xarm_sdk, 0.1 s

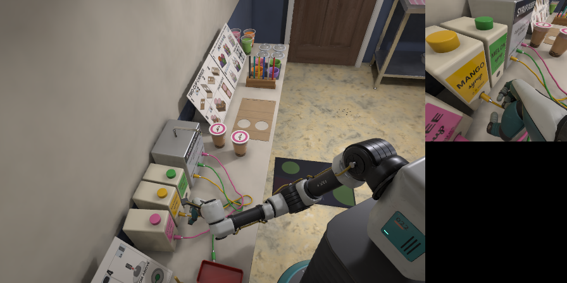R 486 -486 71, 56 -5 -83, -40 -89 -21, 14, tips 17 26 106, 17 68 107, 6 44 74, -10 40 66, -21 39 59. Base. Camera 512 68 1099, -20 -65 -74, -91 40 -10
arm.set_servo_cartesian([485.5, -485.7, 71.4, -165.5, -31.4, -31.7])
arm.set_gripper_position(127)
arm.move_thumb(17.1, 26.4, 106.1)
arm.move_index(17.2, 67.5, 107.3)
arm.move_middle(6.4, 44.0, 74.3)
arm.move_ring(-9.9, 40.1, 66.2)
arm.move_little(-20.9, 38.8, 59.2)
base.move(0.0, 0.0, 0.0)

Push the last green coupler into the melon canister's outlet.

arm.set_servo_cartesian([482.2, -472.1, 70.6, -167.3, -32.3, -21.2])
arm.set_gripper_position(104)
arm.move_thumb(17.1, 29.4, 105.1)
arm.move_index(17.2, 64.5, 106.3)
arm.move_middle(6.4, 44.0, 73.3)
arm.move_ring(-10.0, 40.1, 65.6)
arm.move_little(-20.9, 38.8, 58.2)
base.move(0.2, -0.1, 0.0)
